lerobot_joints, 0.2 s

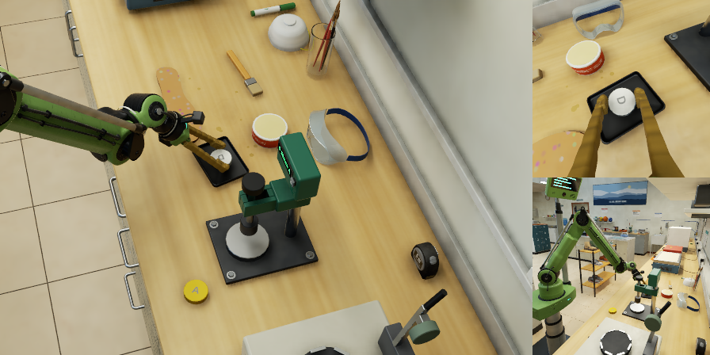R joints -35 33 143 -34 60 54, 754 349 26, 67 -11 -73, -16 -99 0, 51. Torso joints 244. Camera 394 -739 1500, 24 54 -80, 95 -31 8
{"j1.pos": -35.2, "j2.pos": 33.5, "j3.pos": 142.7, "j4.pos": -34.0, "j5.pos": 60.3, "j6.pos": 53.5, "grip.pos": 54, "t1.pos": 243.8}

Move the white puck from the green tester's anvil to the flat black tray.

{"j1.pos": -35.2, "j2.pos": 33.6, "j3.pos": 142.8, "j4.pos": -33.9, "j5.pos": 60.4, "j6.pos": 53.5, "grip.pos": 75, "t1.pos": 243.7}
